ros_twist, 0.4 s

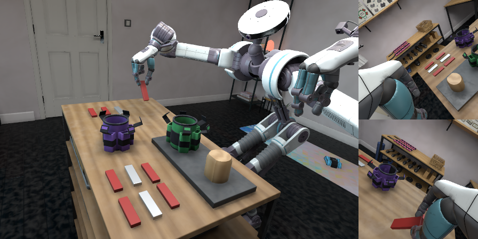R 760 -18 183, 1 6 -100, 96 28 2, 10, tips 22 36 153, 24 76 155, 9 56 78. L 499 671 303, 0 0 -100, -100 0 0, 19, tips 22 -31 153, 22 -86 155, 8 -54 93. Camera 981 1054 463, -34 -86 -39, -94 33 10

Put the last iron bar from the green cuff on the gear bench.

right_twist: {linear: {x: 0.059, y: -0.159, z: -0.113}, angular: {x: 0.19, y: 0.10, z: -0.14}}
right_gripper: {position: 0.000}
right_thumb: {thumb_x: 0.000, thumb_y: 0.000, thumb_z: 0.000}
right_index: {index_x: 0.000, index_y: 0.000, index_z: 0.000}
right_middle: {middle_x: 0.000, middle_y: 0.000, middle_z: 0.000}
left_twist: {linear: {x: 0.001, y: 0.000, z: 0.000}, angular: {x: 0.00, y: 0.00, z: 0.00}}
left_gripper: {position: 0.019}
left_thumb: {thumb_x: 0.000, thumb_y: 0.000, thumb_z: 0.000}
left_index: {index_x: 0.000, index_y: 0.000, index_z: 0.000}
left_middle: {middle_x: 0.000, middle_y: 0.000, middle_z: 0.000}
